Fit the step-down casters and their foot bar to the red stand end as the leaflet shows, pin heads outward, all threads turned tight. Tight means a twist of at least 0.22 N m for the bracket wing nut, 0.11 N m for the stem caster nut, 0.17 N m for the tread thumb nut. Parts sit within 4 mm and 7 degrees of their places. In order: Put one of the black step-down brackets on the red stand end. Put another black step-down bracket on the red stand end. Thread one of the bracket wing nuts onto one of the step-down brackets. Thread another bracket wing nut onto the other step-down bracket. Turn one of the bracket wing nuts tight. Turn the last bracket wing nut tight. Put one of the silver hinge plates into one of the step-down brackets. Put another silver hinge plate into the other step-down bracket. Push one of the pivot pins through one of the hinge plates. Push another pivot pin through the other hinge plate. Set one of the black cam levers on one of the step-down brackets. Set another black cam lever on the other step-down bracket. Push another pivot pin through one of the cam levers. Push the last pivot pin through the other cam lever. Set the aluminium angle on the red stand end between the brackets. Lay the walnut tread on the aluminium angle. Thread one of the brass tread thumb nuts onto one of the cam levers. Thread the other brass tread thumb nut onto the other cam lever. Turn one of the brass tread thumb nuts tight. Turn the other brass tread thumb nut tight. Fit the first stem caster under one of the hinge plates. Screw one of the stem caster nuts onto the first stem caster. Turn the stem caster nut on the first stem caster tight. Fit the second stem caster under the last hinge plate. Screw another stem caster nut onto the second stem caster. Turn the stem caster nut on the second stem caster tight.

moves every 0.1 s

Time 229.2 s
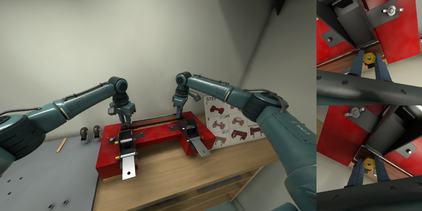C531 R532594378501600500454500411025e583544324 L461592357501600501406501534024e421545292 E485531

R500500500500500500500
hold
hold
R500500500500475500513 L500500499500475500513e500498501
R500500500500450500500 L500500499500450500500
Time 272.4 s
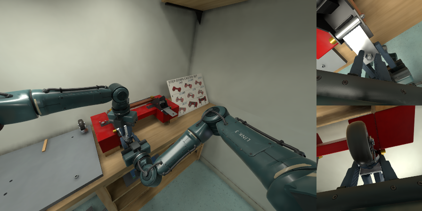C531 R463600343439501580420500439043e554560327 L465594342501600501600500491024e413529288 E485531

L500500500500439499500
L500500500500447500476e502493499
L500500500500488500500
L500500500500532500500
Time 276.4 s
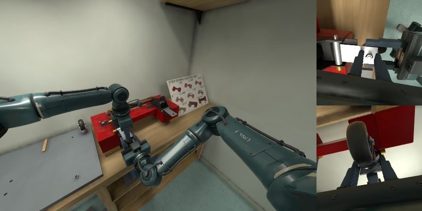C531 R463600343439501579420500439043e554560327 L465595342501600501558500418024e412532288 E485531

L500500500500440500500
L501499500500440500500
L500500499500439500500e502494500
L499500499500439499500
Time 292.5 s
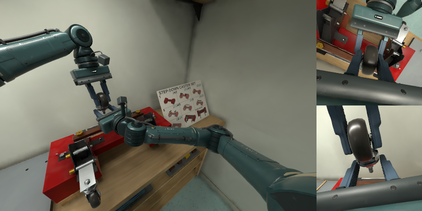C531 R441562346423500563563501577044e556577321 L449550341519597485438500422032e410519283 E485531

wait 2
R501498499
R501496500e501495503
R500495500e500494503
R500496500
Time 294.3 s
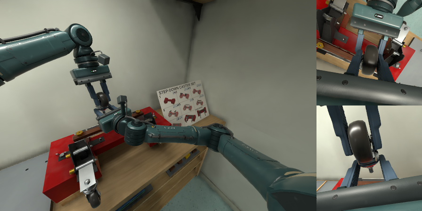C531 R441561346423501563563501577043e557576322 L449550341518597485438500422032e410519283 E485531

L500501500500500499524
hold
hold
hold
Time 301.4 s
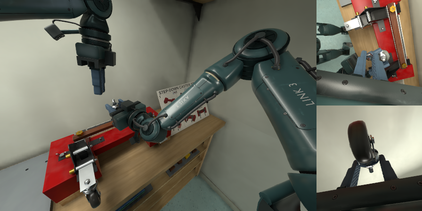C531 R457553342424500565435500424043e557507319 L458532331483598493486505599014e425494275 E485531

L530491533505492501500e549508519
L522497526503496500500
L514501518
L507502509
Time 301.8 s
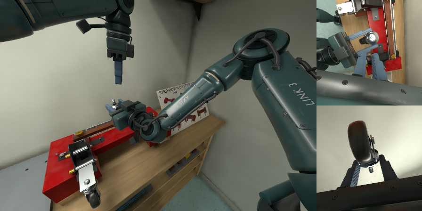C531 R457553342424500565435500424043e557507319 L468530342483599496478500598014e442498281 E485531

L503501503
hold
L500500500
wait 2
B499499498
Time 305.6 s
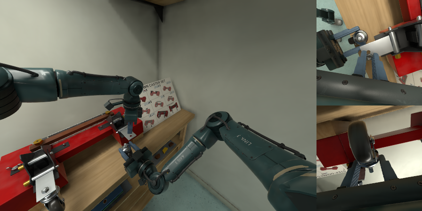C531 R463606335426500567433500426043e559564326 L469588342483599496479500598014e429516290 E485531

R514499523e524502497 L500500500
R510499516
R505499508
hold
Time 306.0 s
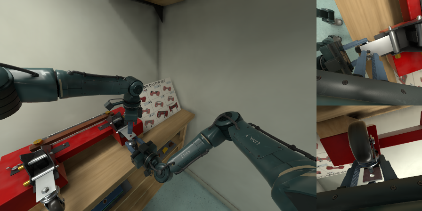C531 R467606342427500568432500427043e567564325 L469588342483599496479500598014e429517290 E485531

hold
hold
R499497500
R499494501499500499500
R499493501
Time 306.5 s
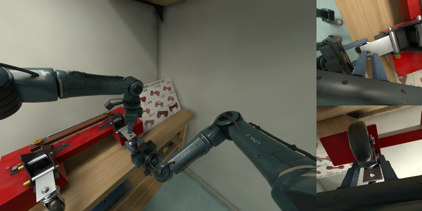C531 R467606343427501568432500427043e567564325 L469588342483599496479500598014e430517290 E485531

R499494500
R499495500
R500495500
hold
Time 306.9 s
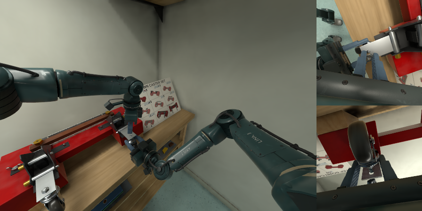C531 R467604343427502568432500427043e567562326 L469588342483599496479500598014e430517290 E485531

R501497499
hold
R501498499
R501499499
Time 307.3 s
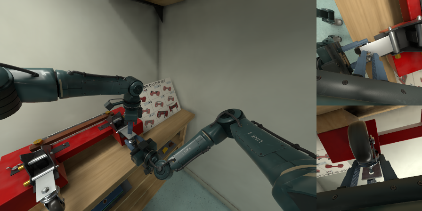C531 R467603343427502568432500427043e568562326 L469588342483599496479500598014e430517290 E485531

R501499499
R500497499
R499494500
R499492501
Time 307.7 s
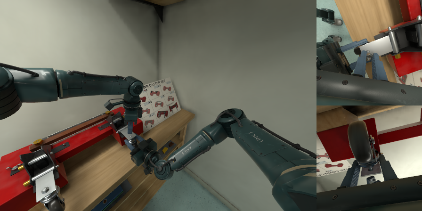C531 R467602342427501568432500427043e568561326 L469588342483599496479500598014e430517290 E485531

R499492501
hold
hold
hold
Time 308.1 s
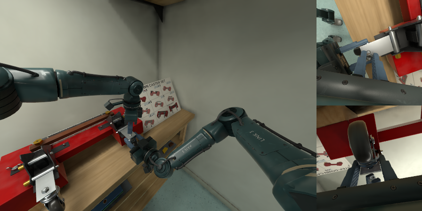C531 R467600342427502568432500427043e568560326 L469588342483599496479500598014e429517290 E485531

L500504500
L500508499
L501510499501500499500
L501508499
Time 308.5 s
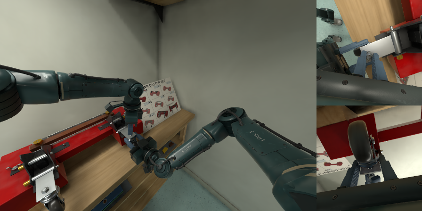C531 R467600342427501568432500427043e568560326 L470591342484599497479500598014e429518290 E485531

L500506499
L500504500
L499503500
L497502500
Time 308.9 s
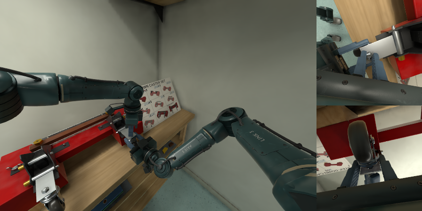C531 R467600343427502568432500427043e568560326 L470592342484599497479499598014e429518290 E485531

L496502499
L496502499500500499500
L498502499501500493500
L499502499502500488500
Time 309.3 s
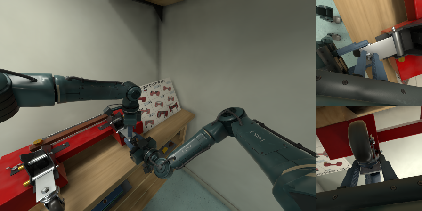C531 R466600342427502568432500427043e568560326 L469593342488599498479499598014e425519290 E485531

L500503499502500488500
L501503500501500492500
L501502500501500496500
hold
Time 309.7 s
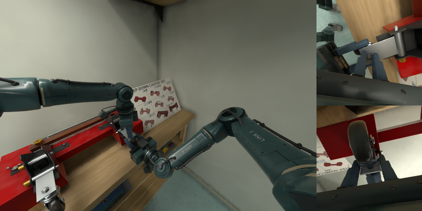C531 R467600342427502568432500427043e568560326 L469594342500600501479499598014e419520288 E485531

hold
L500501499499525500500e500503501
L500501500499550500500
L500501500500562500500
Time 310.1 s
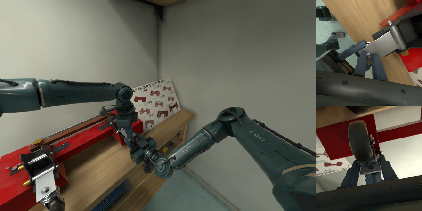C531 R467600342427502568432500427043e568560326 L469594342500600501512499599014e418522288 E485531

L500501500500563499500e495510501
L500501500500563500500
L500501500500563500500
L500501500500563500500e497510502
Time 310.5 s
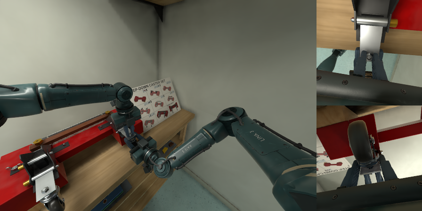C531 R467600342427502568432500427043e568560326 L469593342501600501585499552014e417526288 E485531

L500501501500563500500
L500501501500563500500e499506501
L500501501500562500500
L500501501500563500500
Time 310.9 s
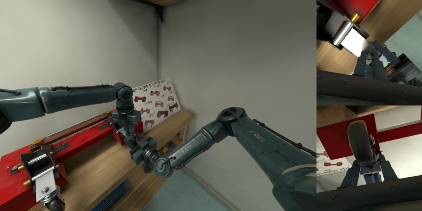C531 R467600343427502568432500427043e568560326 L469594342501600500594499466014e416529289 E485531

L500501501500563500500e499507501
L500501501501563500500
L500501501501563500500e498505500
L500501501500563499500
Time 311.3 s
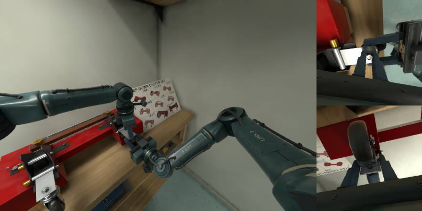C531 R467600343427502568432500427043e568560326 L469594342501600500532500405014e415531289 E485531

L500501501500563500500e499504500
L500501501501563500500
L500501501501563500500
L500501501501563499500e499505501
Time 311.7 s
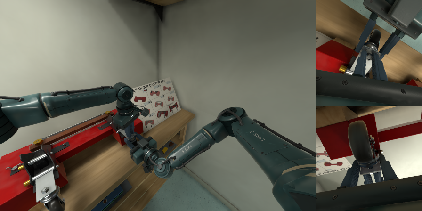C531 R467600343427502568432500427043e568560326 L469594342501600500445500416014e415534290 E485531

L500501501501563499500
L500501500501563500500
L500501500501562500500e500504501
L501501500500563500500
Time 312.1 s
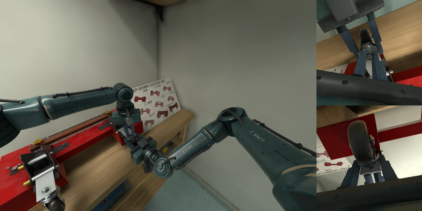C531 R467600343427502568432500427043e568560326 L469594342500600501401501490014e414535289 E485531

L501500500500559499500
L501500500500538499500e499502500
R499499500501499501510 L501500500500515499500
R499499500501499501505
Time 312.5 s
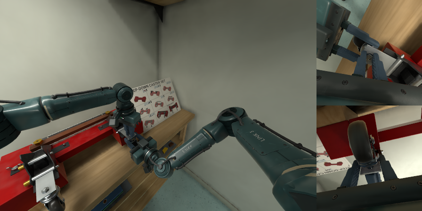C531 R467600343427501568432500427043e568560326 L469594342501600501411500545014e414536289 E485531

R499500500500500500500 L501501500
hold
R500501499500500500496
L500498500
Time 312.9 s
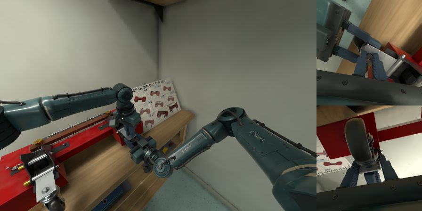C531 R467600343427501568432500427044e568560326 L470594342501600500411501545014e414537289 E485531

hold
hold
R500502500 L500498500
R500503500
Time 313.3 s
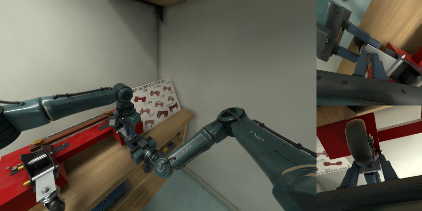C531 R467600343427501568432500427044e568561326 L469594342501600500411501545014e414537289 E485531

R500504500
hold
R500502499499500500460
R500501499499500499460
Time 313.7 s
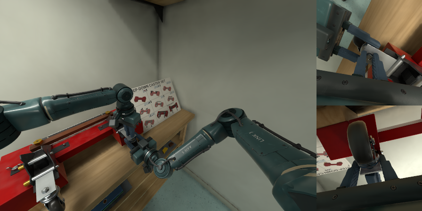C531 R467601343427500568432500427044e568561326 L469594342501600500411501545014e414537289 E485531

R500501499500500499460
hold
hold
R500500499
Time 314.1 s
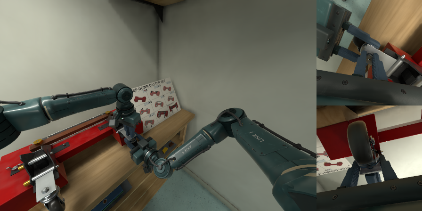C531 R467601343427501568432500427043e568561326 L469594342501600500411501545014e414537289 E485531

R500499499 L500499500
hold
hold
L500500501501496500510
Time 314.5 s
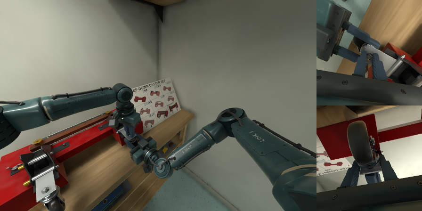C531 R467600343427501568432500427043e568561326 L469594342501600500411501545014e414537289 E485531

L500500501500475500500
L500499501500452500500e501496500
R500498500 L500500500500440500500
L500500500500438500500e501495500
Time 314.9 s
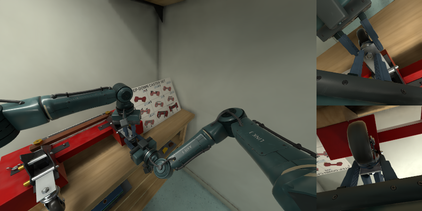C531 R467601342427501568432500427043e568561326 L469594342501600501400501491024e414536289 E485531

L499500500499437500500
L499500500499437500500e502493500
L500500499500437500500
R500499500500500501500 L501500499500437500500
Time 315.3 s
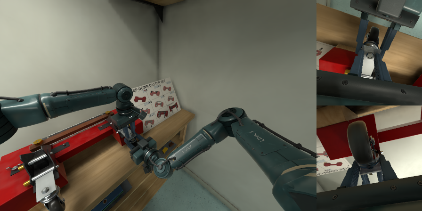C531 R467600342427502568432500427043e568561326 L469594342501600501445501416024e415533289 E485531

L500500500500437500500e501497500
L499500500500437500500
L500499500500437500500e501493499
L500500499499437500500
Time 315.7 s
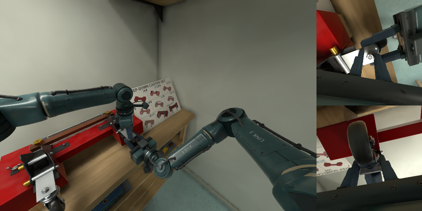C531 R467600342427501568432500427043e568561326 L469594342501600501532501405024e415532289 E485531

L500500500499437500500e502493499
L500500500500437500500
L501500500500437500500e502492499
L501500499500437500500
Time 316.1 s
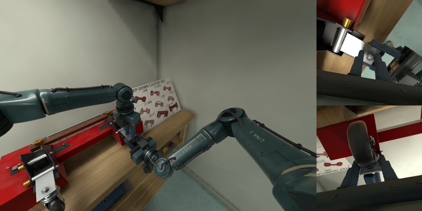C531 R467600342427501568432500427043e568561326 L469594342501600500594499465024e416529289 E485531

L500500500500437500500e502492499
L500500499500437500500
R500499500 L500500500500436500500e502491498
L500499500500437499500
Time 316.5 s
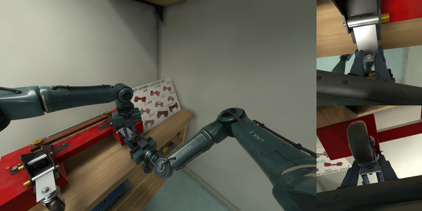C531 R467600343427501568432500427043e568561326 L469594342501600500585499552024e417526289 E485531

L499499500500437500500e503490498
L500500500500437500500
L500500500500437500500
L500500500500445500476e504491499
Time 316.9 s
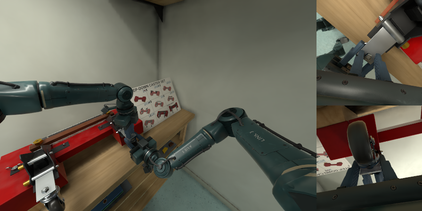C531 R467600343427501568432500427043e568561326 L469594342501600501512499599024e418523288 E485531

L500500499500487500500
L500500500500533500500
L500500500500558500500e495508500
L500500500500563500500
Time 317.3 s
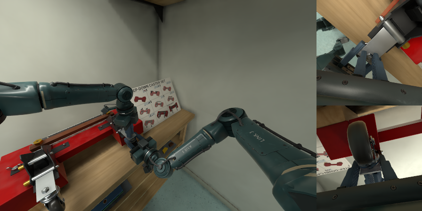C531 R467600343427501568432500427043e568561326 L469594342501600501534499594014e418523288 E485531

L500500500500563500500
L500500500500563500500e496510501
L500500500500563500500
L500500500500563500500e499505501
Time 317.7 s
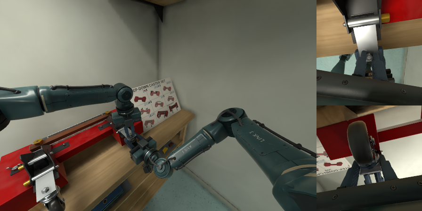C531 R467600343427501568432500427043e568561326 L469594342501600501595499532014e416527289 E485531

L500500500500563500500
L500500500501563500500
L500500500501563500500e497507500
L499500500500563501500
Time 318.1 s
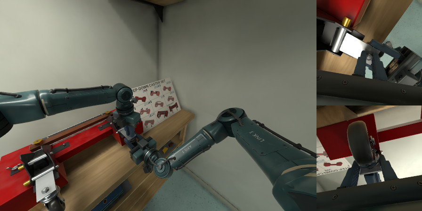C531 R466600343427501568432500427043e568561326 L469594342502600501584499446014e415530289 E485531

L499500500500563501500e500505501
L499500500500563501500
L499500500501564500500e498504500
L499500500501563500500
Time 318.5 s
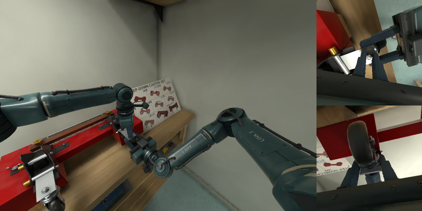C531 R466600343427501568432500427043e568561326 L469594342502600500510500400014e415533289 E485531

L499500501501563500500
L499500501501563501500e499504500
L499500501501563501500
L499500501501563500500e500500500
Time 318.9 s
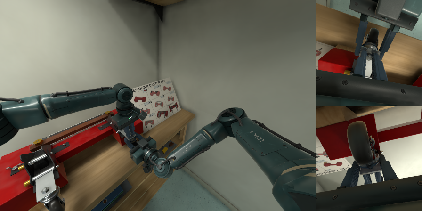C531 R466600343427501568432500427043e568561326 L469594342501600500429501430014e414535289 E485531

L499500501501563500500
L499500501501563500500
L500500501501563500500
L500500501501559500500e499503500
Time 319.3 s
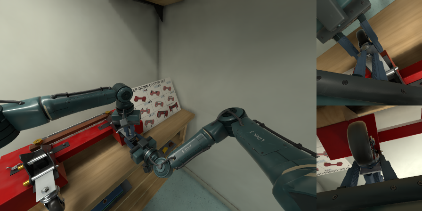C531 R467600343427501568432500427043e568560326 L469594342501600500401501513014e414536289 E485531

L500500501501538500500
L500500501501515500500
hold
hold
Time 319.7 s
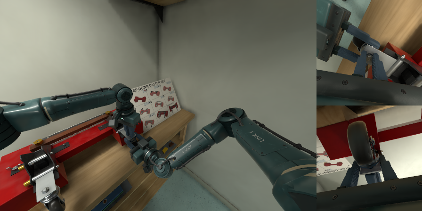C531 R467600343427501568432500427043e568561326 L469595342502600500411501545014e414537289 E485531

L500500501500475501510
L500500501500450500500e501496500
L501500500500437500500
L501500499500437500500e501495500
